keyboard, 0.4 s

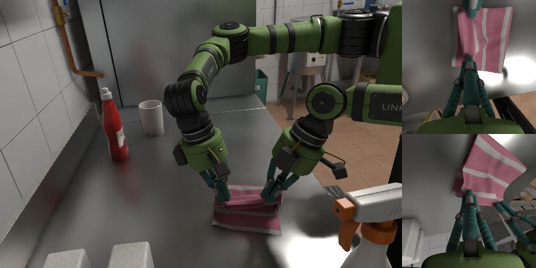R 16 415 510, 26 96 -5, 62 -13 78, 5. L 113 408 492, -41 91 7, -31 -21 93, 5. Camera 476, -3 46 89, 100 7 0

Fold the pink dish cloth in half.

R> d1 f18 s3 k1 e5 x1 L> a1 f22 s12 k1 e5 x5
